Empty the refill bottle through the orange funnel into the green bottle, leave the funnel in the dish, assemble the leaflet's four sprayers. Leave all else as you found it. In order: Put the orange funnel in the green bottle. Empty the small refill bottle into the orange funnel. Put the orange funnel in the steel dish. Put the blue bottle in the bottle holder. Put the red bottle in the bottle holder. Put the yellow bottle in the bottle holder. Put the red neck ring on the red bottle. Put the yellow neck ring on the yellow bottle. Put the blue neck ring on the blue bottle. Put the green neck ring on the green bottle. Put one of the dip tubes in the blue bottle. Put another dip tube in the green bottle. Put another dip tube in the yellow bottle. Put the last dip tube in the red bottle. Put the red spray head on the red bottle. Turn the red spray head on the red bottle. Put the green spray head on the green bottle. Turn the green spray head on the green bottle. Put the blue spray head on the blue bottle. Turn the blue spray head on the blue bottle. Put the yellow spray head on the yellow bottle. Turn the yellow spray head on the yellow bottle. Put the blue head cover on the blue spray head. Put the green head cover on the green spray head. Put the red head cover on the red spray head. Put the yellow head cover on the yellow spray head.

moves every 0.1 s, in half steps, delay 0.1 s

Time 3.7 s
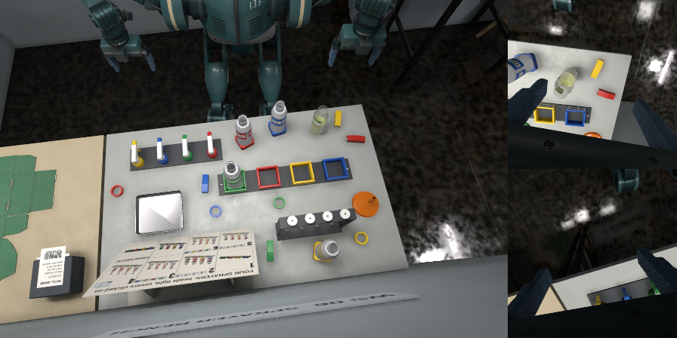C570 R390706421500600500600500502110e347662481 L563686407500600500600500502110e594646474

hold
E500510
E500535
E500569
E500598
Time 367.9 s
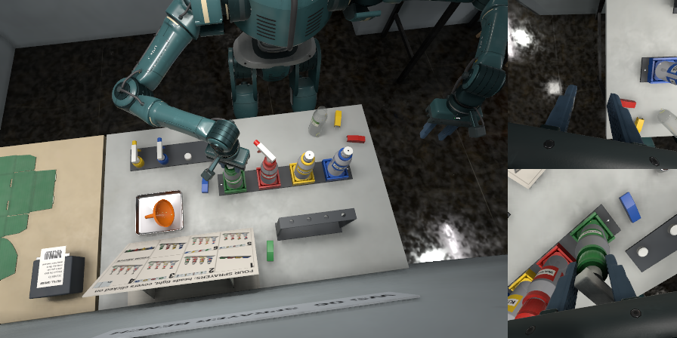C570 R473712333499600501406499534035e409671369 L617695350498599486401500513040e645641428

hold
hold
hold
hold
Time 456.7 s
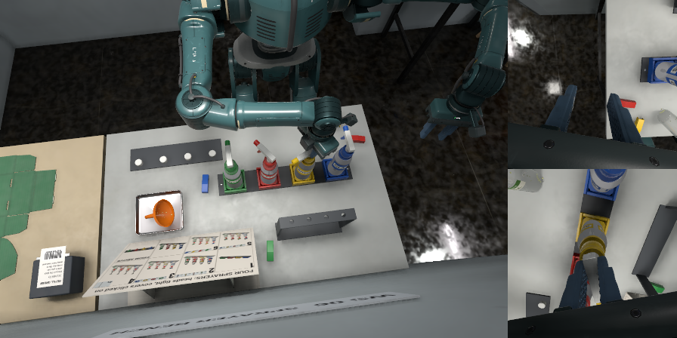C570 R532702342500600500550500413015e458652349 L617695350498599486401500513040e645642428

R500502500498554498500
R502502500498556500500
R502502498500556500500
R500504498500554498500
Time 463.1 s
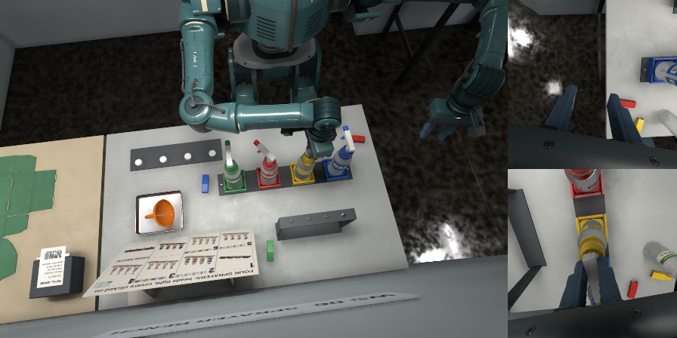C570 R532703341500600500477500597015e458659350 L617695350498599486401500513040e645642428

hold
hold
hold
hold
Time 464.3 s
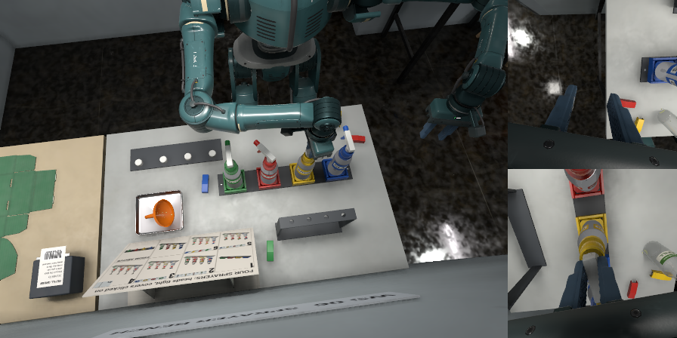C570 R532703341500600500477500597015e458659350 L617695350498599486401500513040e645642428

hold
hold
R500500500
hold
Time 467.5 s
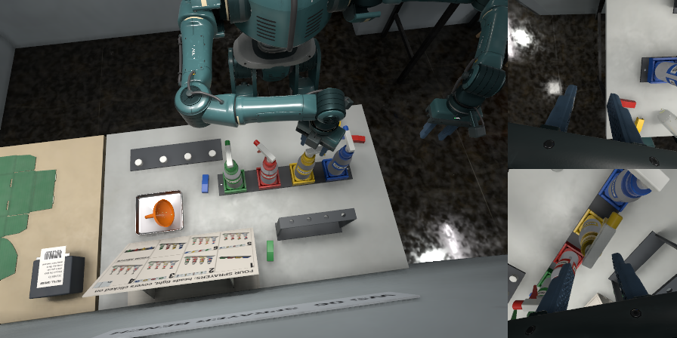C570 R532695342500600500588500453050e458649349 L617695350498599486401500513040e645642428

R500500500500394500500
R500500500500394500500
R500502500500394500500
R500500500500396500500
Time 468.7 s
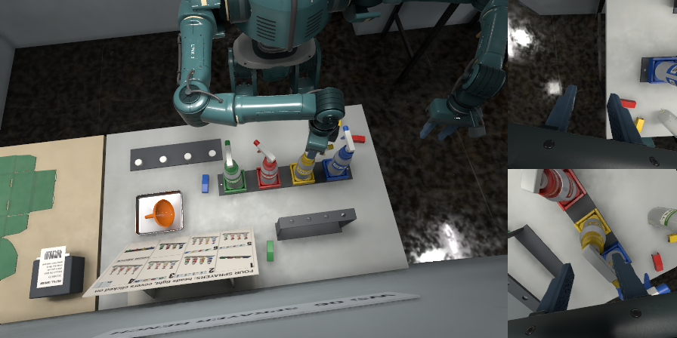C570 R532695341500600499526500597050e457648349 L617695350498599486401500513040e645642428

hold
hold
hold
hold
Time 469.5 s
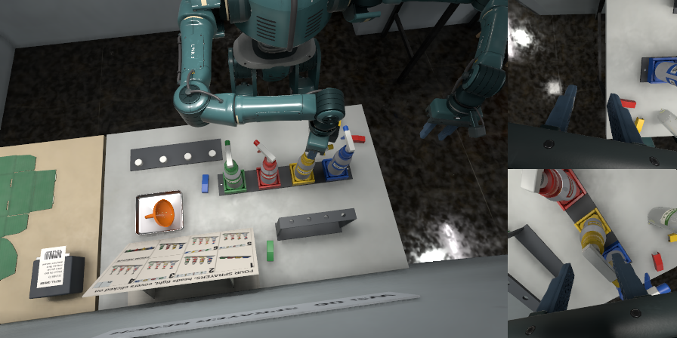C570 R532695341500600500526500597050e457648349 L617695350498599486401500513040e645642428

hold
hold
hold
hold
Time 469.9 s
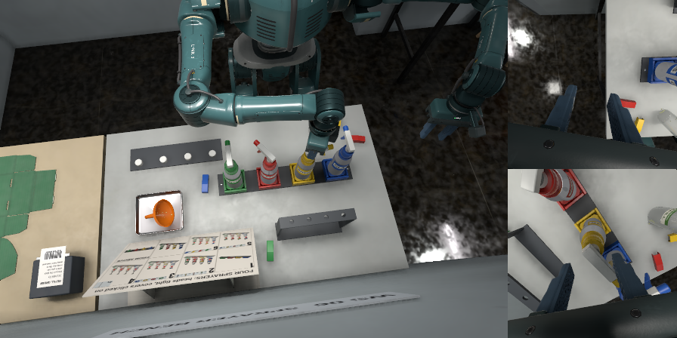C570 R532695341500600500526500597050e457648349 L617695350498599486401500513040e645642428

hold
hold
hold
hold
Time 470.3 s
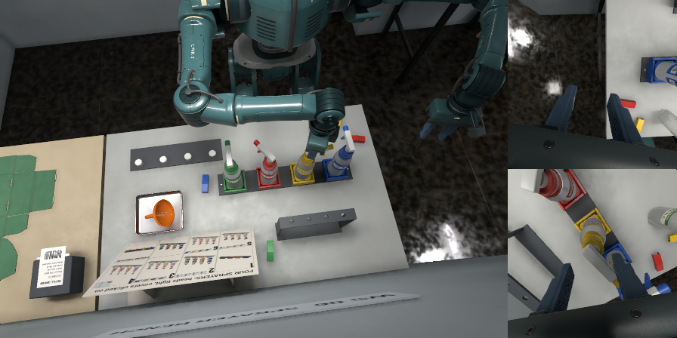C570 R532695341500600500526500597050e457648349 L617695350498599486401500513040e645642428

hold
hold
hold
hold
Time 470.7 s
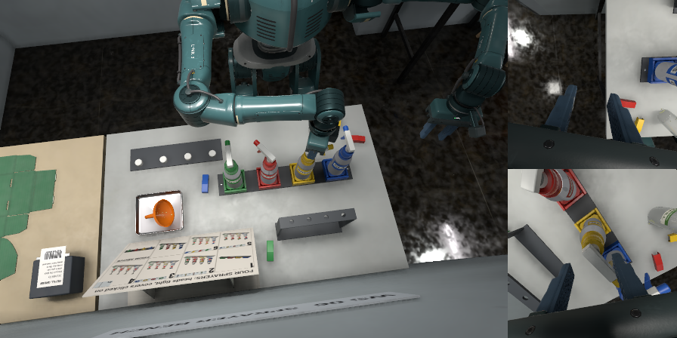C570 R532695341500600500526500597050e457648349 L617695350498599486401500513040e645642428

hold
hold
hold
hold
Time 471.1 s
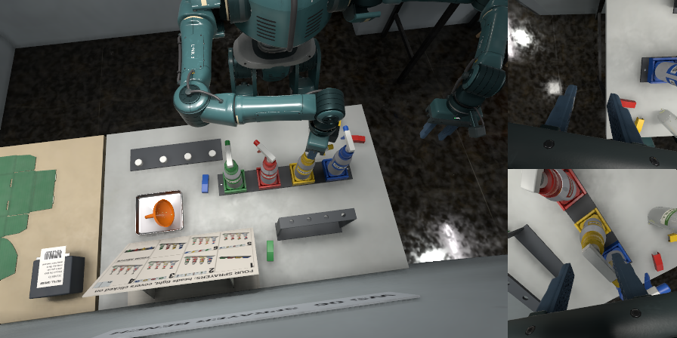C570 R532695341500600500526500597050e457648349 L617695350498599486401500513040e645642428

hold
hold
hold
R500502500
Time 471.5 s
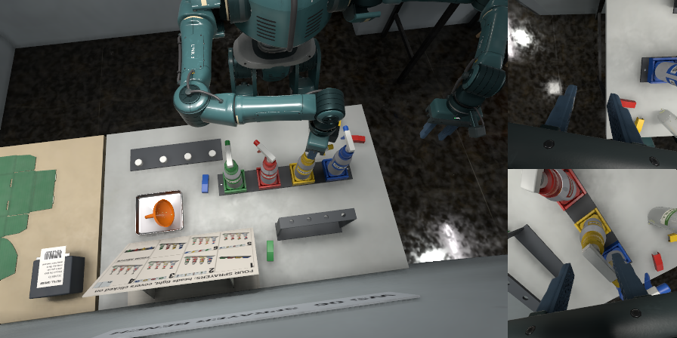C570 R532695341500600500526500597050e457648349 L617695350498599486401500513040e645642428

hold
R500506500
R500510500502500502500
R502512500
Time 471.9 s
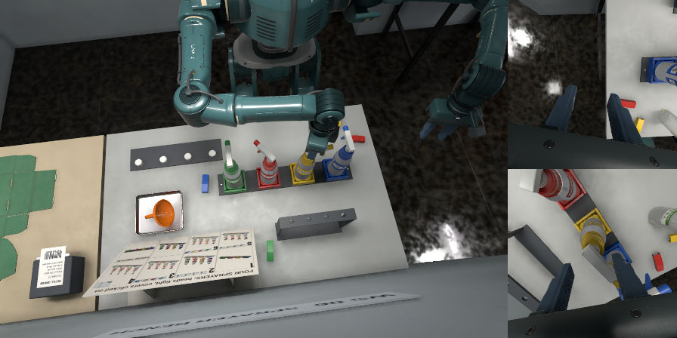C570 R532696341500600500526500597050e457648349 L617695350498599486401500513040e645642428

R502510502
R502510502
R500512500
R500512500
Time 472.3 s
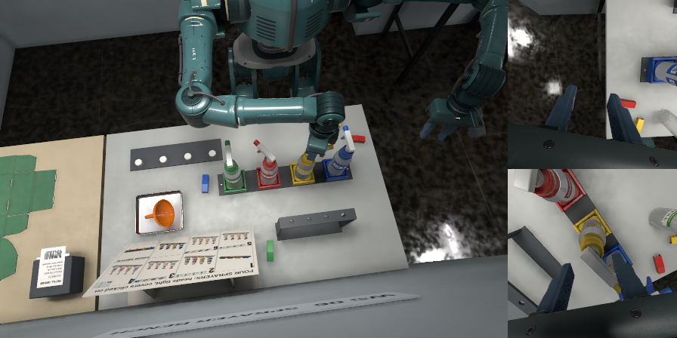C570 R532698341499600500526500597050e458649349 L617695350498599486401500513040e645642428

R500512500
R500512500
R500512500500500500503
R500512502
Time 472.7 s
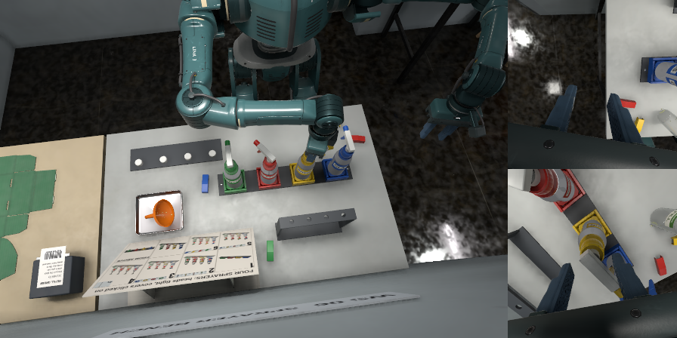C570 R532700341499600500526500597050e458651349 L617695350498599486401500513040e645642428

R500512502500500500496
R500512500
R500512500500500500496
R500512500
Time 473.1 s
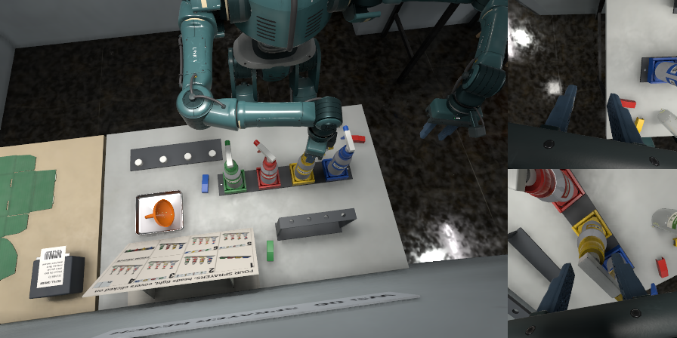C570 R532703342499600500526500597047e458652349 L617695350498599486401500513040e645642428

R500510500
R500510500
R500510500
R500512500
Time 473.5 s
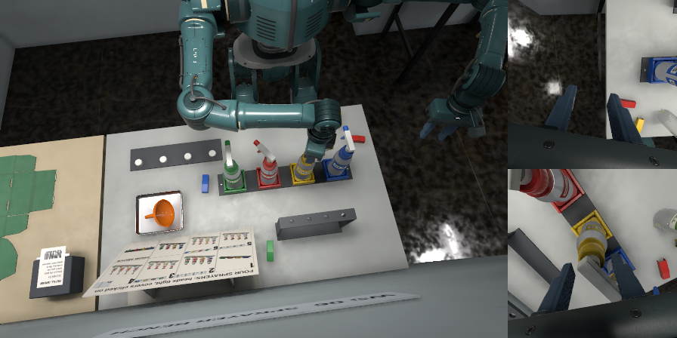C570 R532705342499600500526500597047e458653349 L617695350498599486401500513040e645642428

R500512500
R500512502
R500512500500500500503
R500512500
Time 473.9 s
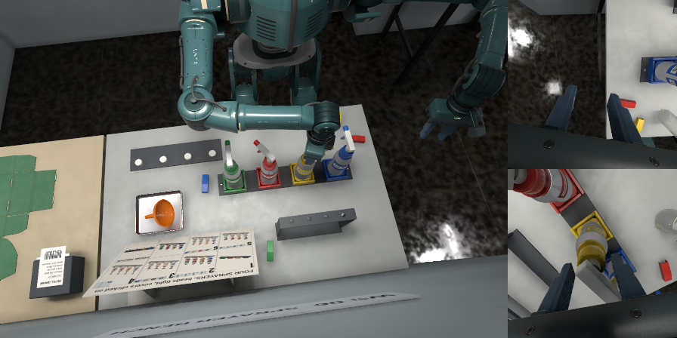C570 R532708342499600500526500597048e458654349 L617695350498599486401500513040e645642428

R500512500500500500496
R500510500
R500510500
R500508500
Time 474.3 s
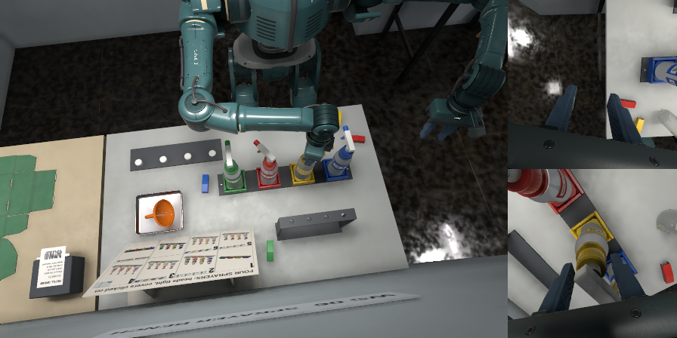C570 R532710342499600500526500597046e458656349 L617695350498599486401500513040e645642428

R500506500
R500504500
hold
hold
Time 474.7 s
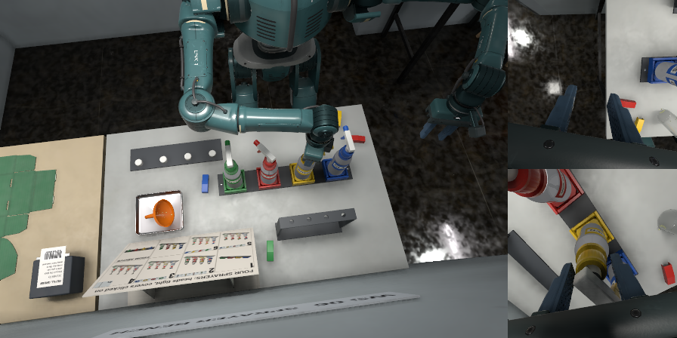C570 R532711342499600500526500597046e458656349 L617695350498599486401500513040e645642428

hold
hold
R500500500500500500460
R500500500500500500460
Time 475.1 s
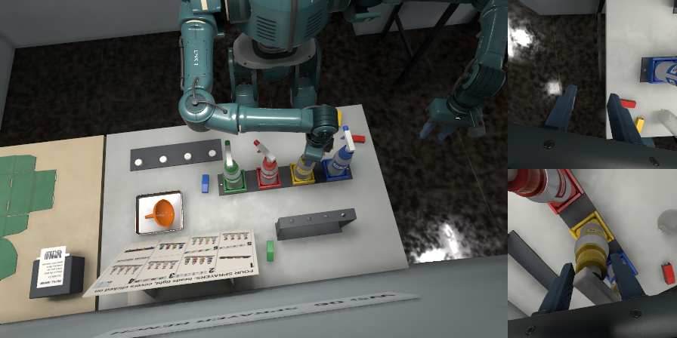C570 R532711342499600500526500597045e458656349 L617695350498599486401500513040e645642428

R500500500500500500460
hold
hold
hold
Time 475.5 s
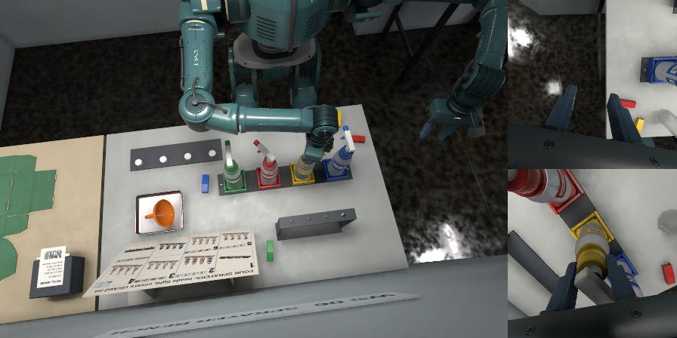C570 R532711342499600500526500597035e458656349 L617695350498599486401500513040e645642428

hold
hold
hold
hold
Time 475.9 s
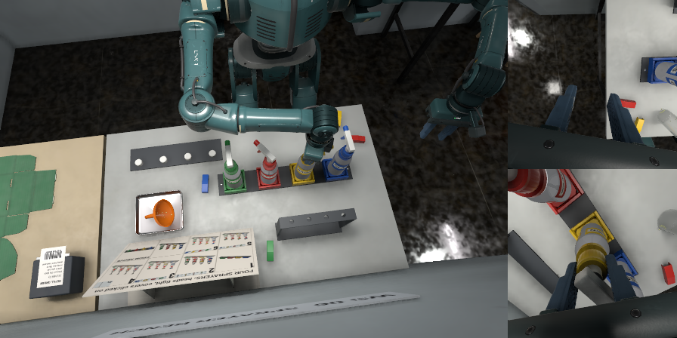C570 R532711342499600500526500597035e458656349 L617695350498599486401500513040e645642428

hold
hold
hold
hold
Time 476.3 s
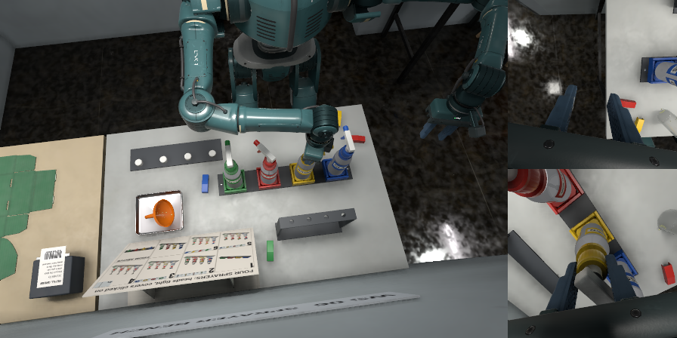C570 R532711342499600500526500597035e458656349 L617695350498599486401500513040e645642428

hold
hold
hold
hold
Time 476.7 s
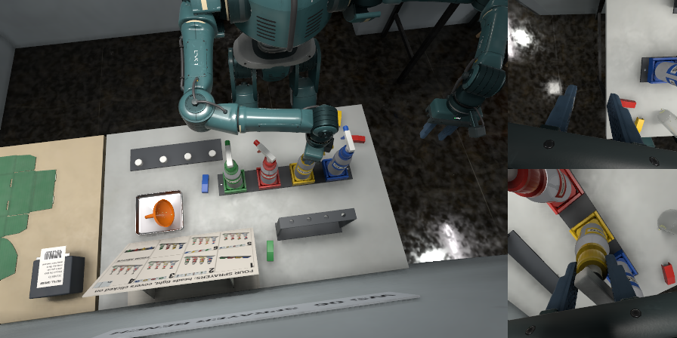C570 R532711342499600500526500597035e458656349 L617695350498599486401500513040e645642428

hold
hold
hold
R500502500500508500500
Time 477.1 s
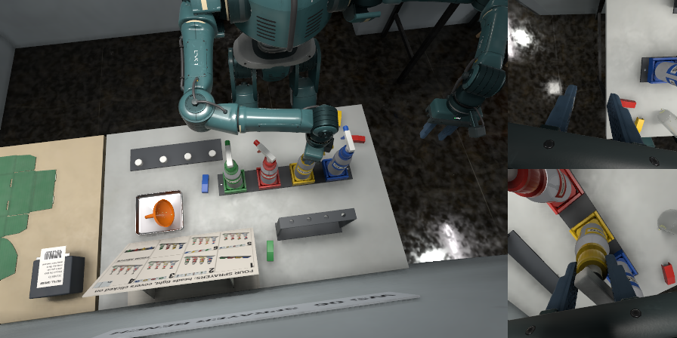C570 R532711342499600500526500597035e458656349 L617695350498599486401500513040e645642428

R500502500500520500500
R502504500500534500500
R502504500500548500500
R502504500498556500500
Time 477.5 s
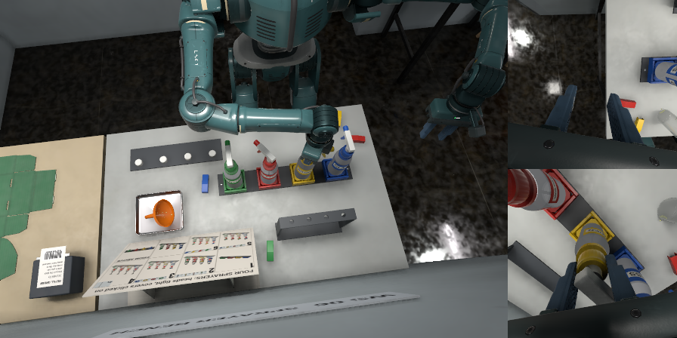C570 R532711342499600501543500590035e458657349 L617695350498599486401500513040e645642428

R502504500498556500500
R502504500500556500500
R500504500500558500500
R500504500500558500500
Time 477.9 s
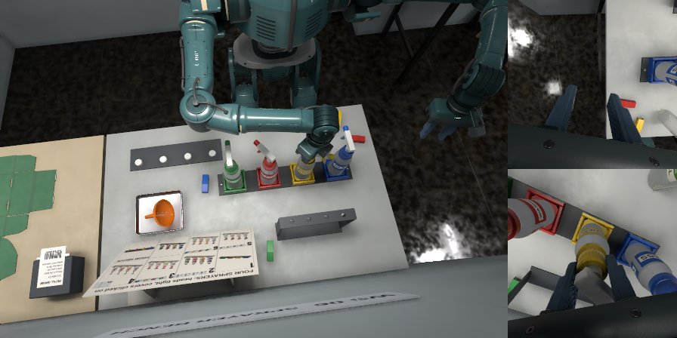C570 R532711342499600500575501566035e458657349 L617695350498599486401500513040e645642428

R500502500500558500500
R502502500500558500500
R502502500500556500500
R502504500500556500500
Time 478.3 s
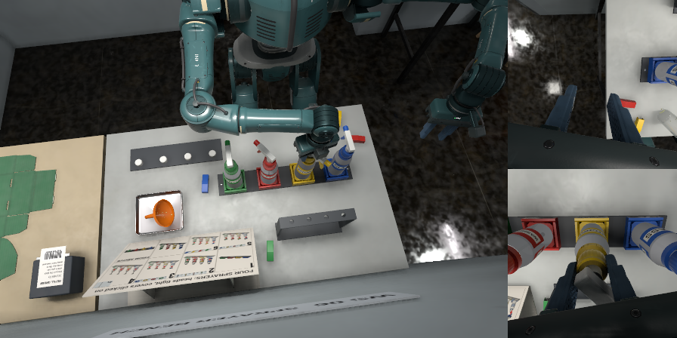C570 R532711342499600500596501529035e458658349 L617695350498599486401500513040e645642428

R502504500500556500500
R500504500500556498500
R500502500500556498500
R502502500500558500500
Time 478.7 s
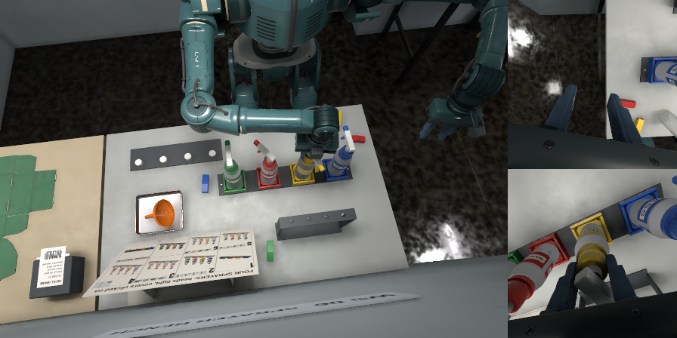C570 R532712342499600500599501488035e459659350 L617695350498599486401500513040e645642428

R502504500500558500500
R502504500500556500500
R500502500500556498500
R502502500500556498500
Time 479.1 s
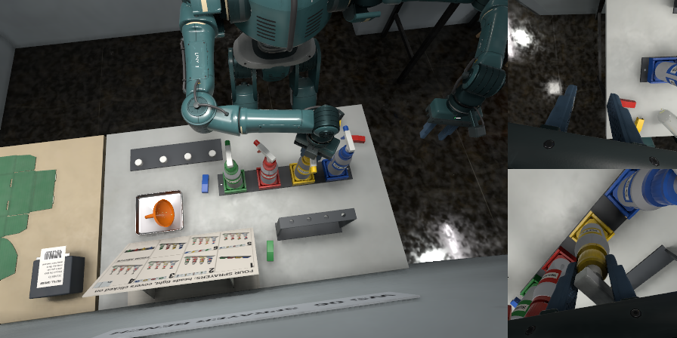C570 R533712342499600500586501449035e459660350 L617695350498599486401500513040e645642428

R502502500500556498500
R502504500500556500500
R502502498500556498500
R500504498500556498500
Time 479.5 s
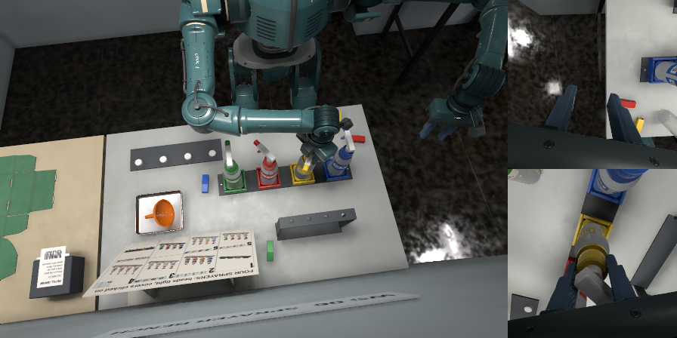C570 R533712342499600500558501419035e459661350 L617695350498599486401500513040e645642428

R500504498500558498500
R502502500500558498500
R502502500500556498500
R502502500500556498500
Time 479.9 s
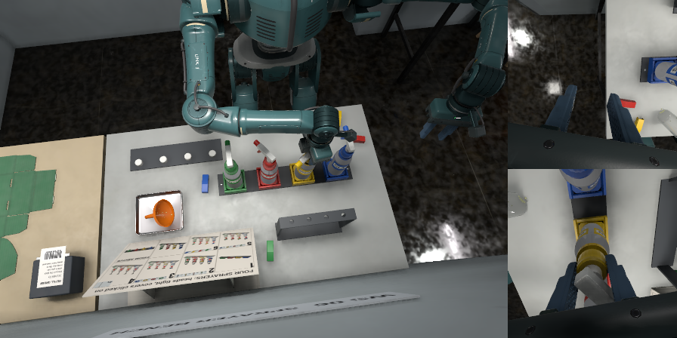C570 R533712342499600500520501402035e459662350 L617695350498599486401500513040e645642428

R502504498500556498500
R502502498500556498500
R500502498500556498500
R500504500498558498500
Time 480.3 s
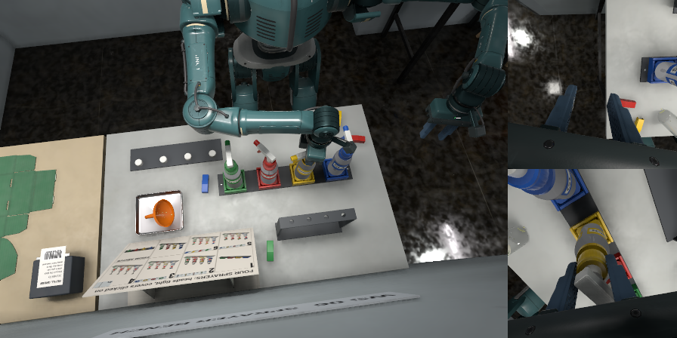C570 R533712342499600500480500402035e459663350 L617695350498599486401500513040e645642428

R500504500498558498500
R502502498500556498500
R502502498500556498500
R502502498500556498500
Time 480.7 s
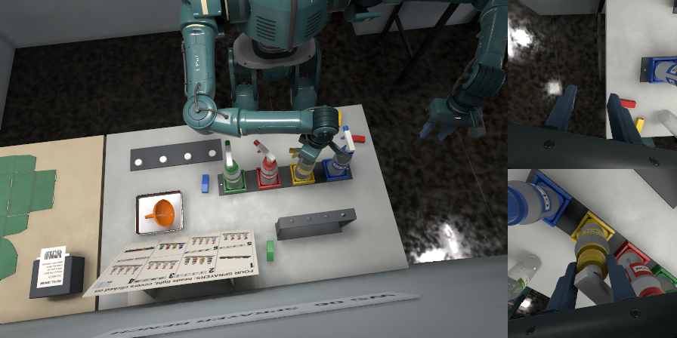C570 R533712342499600501442500419035e459664351 L617695350498599486401500513040e645642428

R500502500498556498500
R500502498498556498500
R500502498500558498500
R502504498500558498500
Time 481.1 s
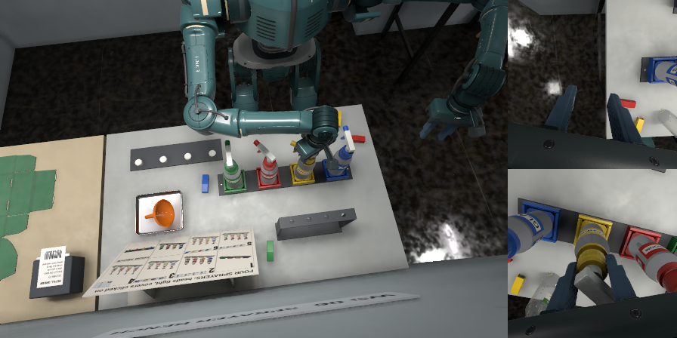C570 R532712342499600500414499449035e459666351 L617695350498599486401500513040e645642428

R502502500498556500500
R502502500498544500500
R500502498500530498500
R500504498500522498500
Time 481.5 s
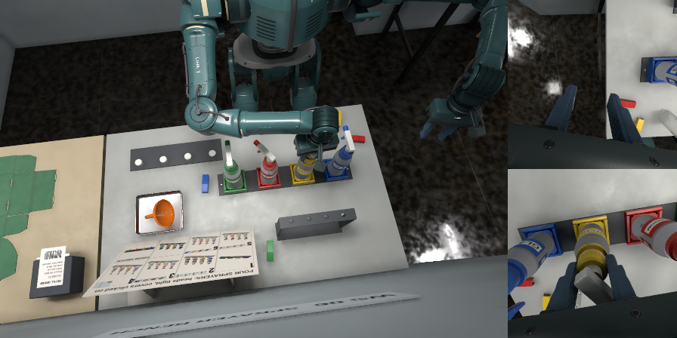C570 R533712342499600500402499483035e459667351 L617695350498599486401500513040e645642428

R500504498500520498500
R502502500498518500500
R502502500498518500500
R500504498500518498500
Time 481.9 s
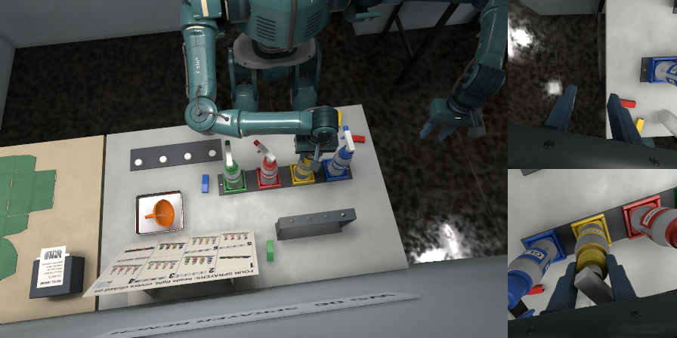C570 R533712342499600500400499497035e459668352 L617695350498599486401500513040e645642428

R500504498500518498500
R500502498500518498500
R502502500500518500500
R500502500500520500500
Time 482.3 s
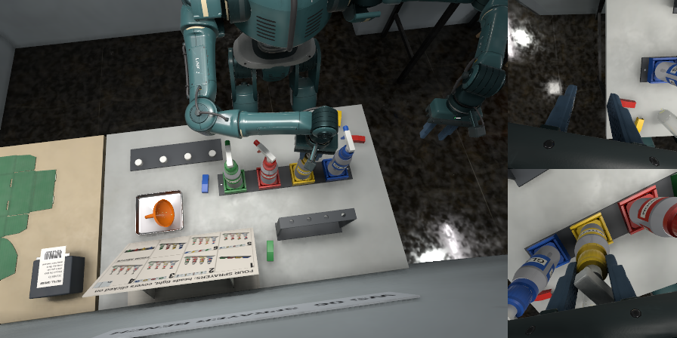C570 R532712341499600501401499511035e459669352 L617695350498599486401500513040e645642428

R500504500498520498500
R500504498500518498500
R502502498500518500500
R502502498500518500500
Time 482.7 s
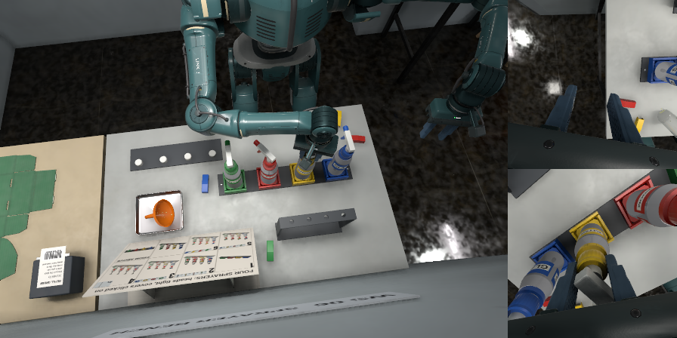C570 R532712341499600501403499525035e459669352 L617695350498599486401500513040e645642428

R500504500498520498500
R500504500498520498500
R500502498500520498500
R502502498500518500500
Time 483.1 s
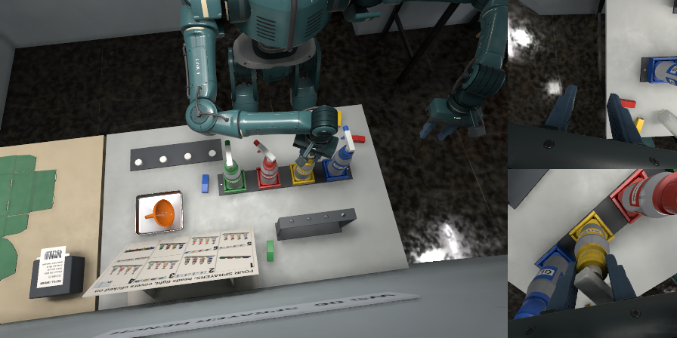C570 R532712342499600500407499537035e459670352 L617695350498599486401500513040e645642428

R500500500500498500500
hold
hold
hold
